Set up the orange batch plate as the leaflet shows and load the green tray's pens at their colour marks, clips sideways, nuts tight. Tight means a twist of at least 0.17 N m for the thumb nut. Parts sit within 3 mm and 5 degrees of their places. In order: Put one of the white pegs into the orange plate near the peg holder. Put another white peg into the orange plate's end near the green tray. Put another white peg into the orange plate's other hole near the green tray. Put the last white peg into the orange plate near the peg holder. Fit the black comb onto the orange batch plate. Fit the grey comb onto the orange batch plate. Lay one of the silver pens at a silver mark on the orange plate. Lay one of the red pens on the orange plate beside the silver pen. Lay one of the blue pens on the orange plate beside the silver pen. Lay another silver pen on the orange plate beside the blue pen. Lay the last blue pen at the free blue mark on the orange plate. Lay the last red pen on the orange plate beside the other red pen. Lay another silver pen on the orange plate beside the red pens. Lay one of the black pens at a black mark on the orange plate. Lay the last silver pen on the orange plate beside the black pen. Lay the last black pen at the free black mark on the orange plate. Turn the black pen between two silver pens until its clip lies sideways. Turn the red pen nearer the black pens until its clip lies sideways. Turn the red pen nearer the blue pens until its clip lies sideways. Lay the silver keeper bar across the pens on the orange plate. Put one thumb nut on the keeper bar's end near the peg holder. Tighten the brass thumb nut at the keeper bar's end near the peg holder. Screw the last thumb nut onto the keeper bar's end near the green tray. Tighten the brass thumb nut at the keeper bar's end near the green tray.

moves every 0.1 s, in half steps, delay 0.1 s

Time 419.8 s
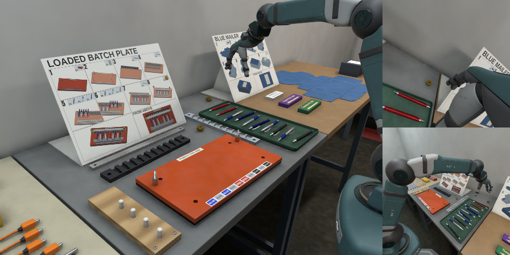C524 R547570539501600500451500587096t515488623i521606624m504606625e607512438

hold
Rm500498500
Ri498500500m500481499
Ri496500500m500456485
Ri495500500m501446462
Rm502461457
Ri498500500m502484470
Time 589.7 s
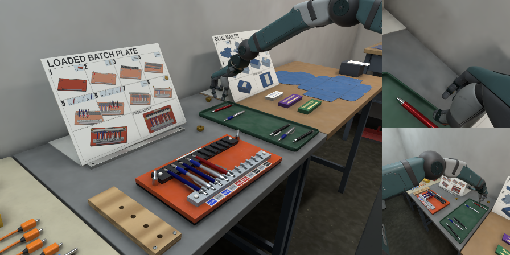C524 R533600547503600502432500573015t515526624i516567625m506544574e604507467

R498500501t500505500i499497500
R497502502
R497502502i500497500
Rt500503499i500497499
Rt501513496i502487496m500500498
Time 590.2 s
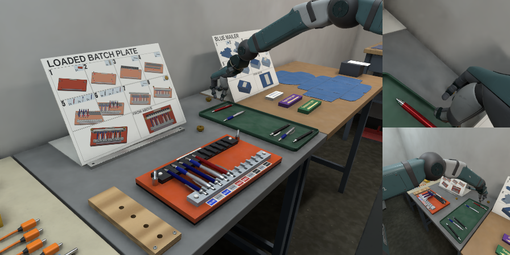C524 R532601547503600502432500573008t515531624i515564625m506544574e604508467

Rt500503499i500497499m500500499
R503500498t501510497i502491497m500500498
R514504488t499493503i499506503m500500501
R522508478t500498501i500503501m500500501
R526512474t499492502i498507502m500500502
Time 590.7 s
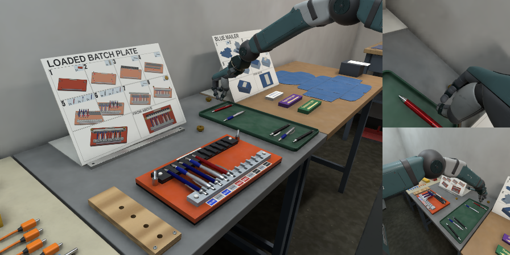C524 R535602545503600503432500573002t515535624i516560624m506543573e605504466

R525516474i499503501
R517518481
R508520491
R504518495
R503514498
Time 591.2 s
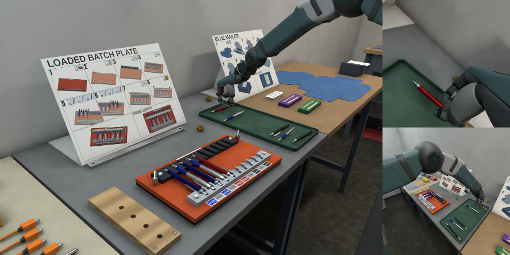C524 R539606541503600503432500573007t515531624i515563625m506543574e605502466

R503514498
R502514499
hold
hold
hold
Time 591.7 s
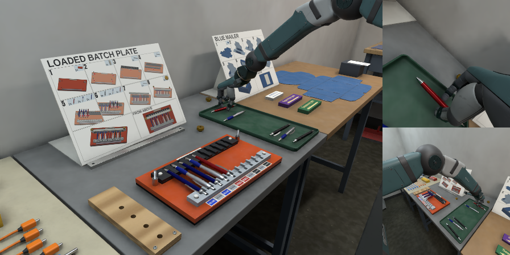C524 R539609541503600503432500573007t515531624i515563625m506543574e605503466

hold
Rt500504500i500495500
hold
Rt500504500i501494500
Rt500504500i501493499
Ri501493499
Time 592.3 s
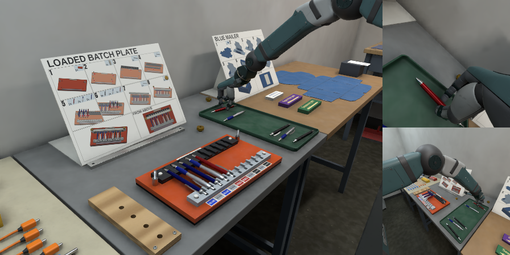C524 R539609541503600503432500573001t515535624i516559626m506543574e605503466

Rt500499500
Rt501503499i501495498m500500498
Rm500500497
Rt501506499i501496499m500500497
Rt500505499m500500497
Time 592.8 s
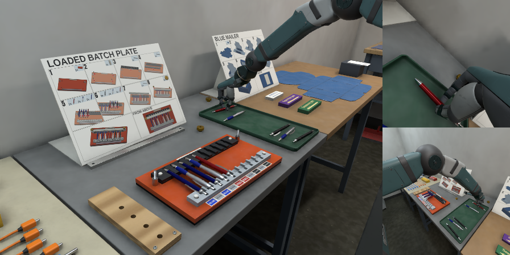C524 R539609541503600503432500574000t515535624i516557625m506544572e605503466

R499500498m500500497
R499498498i500495499
R500494500
R500488500
R500484500
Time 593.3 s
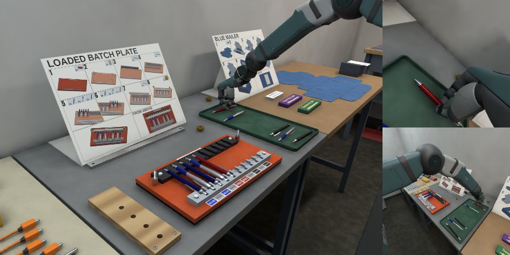C524 R539608540503600503432500573000t515536624i516557626m506544569e605502466

R500482500
R500480500
R500486500
hold
hold
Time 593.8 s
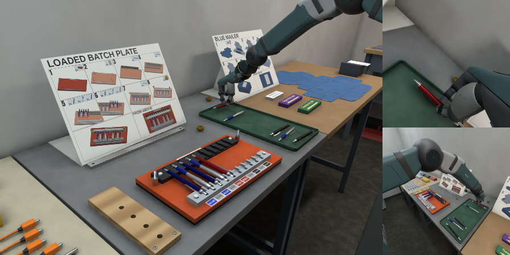C524 R539604540503600503432500573000t515536624i516557626m506544569e606499465

R500476500
R501452493498502501500
R495444466487512505500
R487452436474524508500
R485462417466534510500
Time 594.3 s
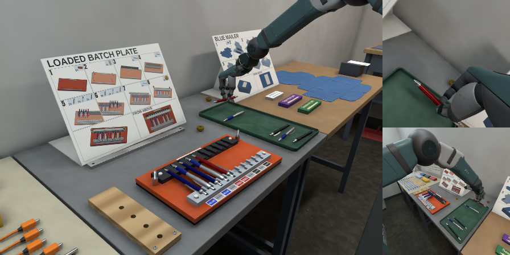C524 R538595535500600496437503578000t515536624i516557626m506544569e606490461

R488470406465540511500
R489474400464544509500
R487478397465544506500
R478486397465542504500
R471496397468540500500
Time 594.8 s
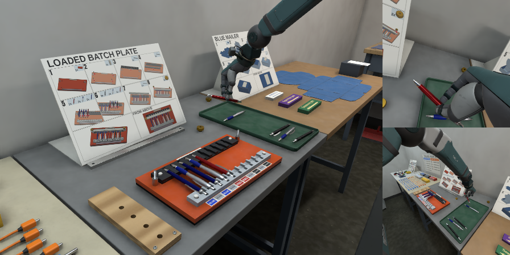C524 R534587508485593468469526591000t515536624i516557626m506544569e605477451

R469502398469540499500
R471502397470540496500
R475500395474540494500
R478500393475540493500
R484502392476542491500
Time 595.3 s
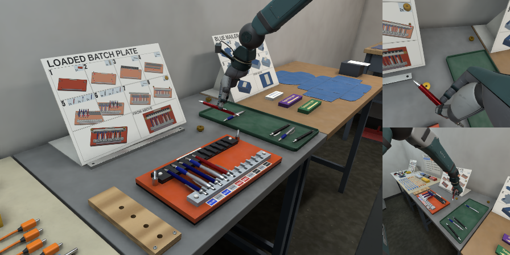C524 R527587480471583453504551586000t515536624i516557626m506544569e600473440

R488502390479542487500
R492500389480542486500
R497500389484544484500
R502500391487544482500
R504504394490538483500
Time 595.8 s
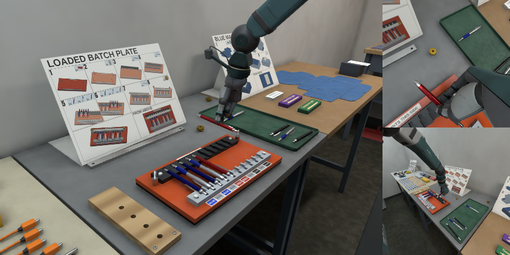C524 R525587447460579453547561564000t515536624i516557626m506544569e597470427

R502522407495522487500
R498542423498506492500
R494546446500498496500
R494538465499494498500
R497520483
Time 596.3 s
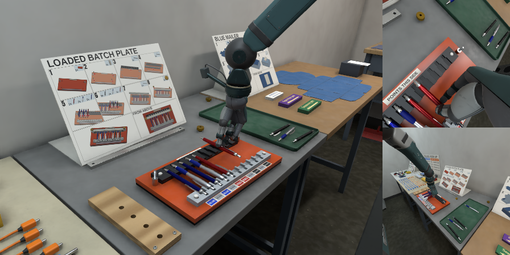C524 R524595429462581455557559558000t515536624i516557626m506544569e591474418

R500506496
hold
hold
R501512502500498500500
R504526502
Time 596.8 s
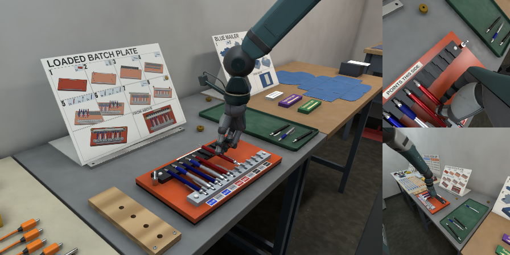C524 R524598428463581454555559559000t515536624i516557626m506544569e590475418

R504528502
R501522502t501503499i501497499m500500499
R500512500t500501500i500499500m500500499
Rt500499500i500501500m500500501
Rt500497500i499503500m500500501
